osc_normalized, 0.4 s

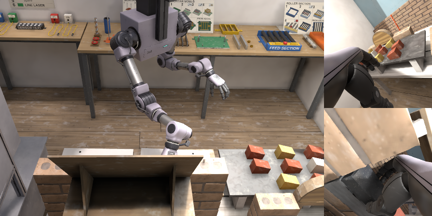R 650 -434 221, -16 -35 -92, 81 -57 7, 55, tips 15 11 125, 24 81 126, 5 81 126, -14 80 122, -34 73 109. L 372 269 192, 34 0 -94, -94 0 -34, 85, tips 15 3 125, 25 -97 126, 5 -97 126, -15 -97 122, -38 -94 107. Base. Camera 1251 -1014 1297, -57 52 -63, 65 76 3

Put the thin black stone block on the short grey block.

[-0.326, 0.009, 0.213, 0.010, -0.015, 0.163, -0.51, 0.000, -0.061, 0.000, 0.008, 0.077, 0.001, 0.000, 0.077, 0.001, -0.008, 0.067, 0.000, -0.022, 0.099, -0.006, 0.000, 0.000, 0.000, 0.000, 0.000, 0.000, -0.77, 0.000, 0.000, 0.000, 0.000, 0.000, 0.000, 0.000, 0.000, 0.000, 0.000, 0.000, 0.000, 0.000, 0.000, 0.000, 0.000, 0.000, 0.000]
